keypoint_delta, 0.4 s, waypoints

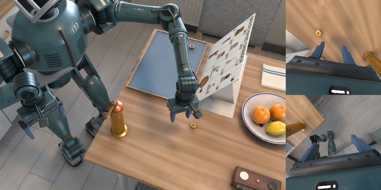R -322 823 480, 0 100 0, -73 0 -68, 110. L 150 987 609, -1 100 0, -96 -1 -30, 56. Base. Camera 1843, 0 81 59, 100 0 0

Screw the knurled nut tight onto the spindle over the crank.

R500499500 L566549513512500481495499518 B500500500
